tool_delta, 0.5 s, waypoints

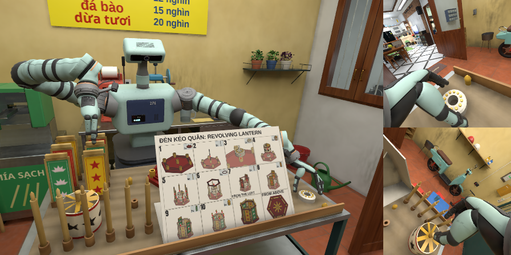R -264 243 588, -1 100 0, 31 0 -95, 21, tips 13 16 104, 13 63 105, 5 36 62. L 438 469 694, -4 87 -50, -100 0 9, 75, tips 13 5 104, 17 -80 107, 3 -84 105. Base. Camera 510, 1 33 94, 100 -3 0

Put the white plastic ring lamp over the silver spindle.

R500500500500500500501t500500500i500500500m500500500 L493503513500500500499t500499500i500496498m500501500 B500500500
